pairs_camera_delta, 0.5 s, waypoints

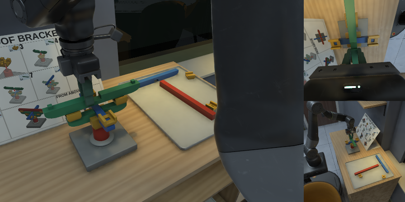R -159 -9 553, -2 82 57, 56 48 -67, 19. Base. Camera 488, 2 -82 -57

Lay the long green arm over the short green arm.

position x=+0 y=+10 z=+7 rotation rx=+0.0 ry=+0.0 rz=+0.1 grip=+15 | base forward=+0 left=+0 turn_left=+0.0
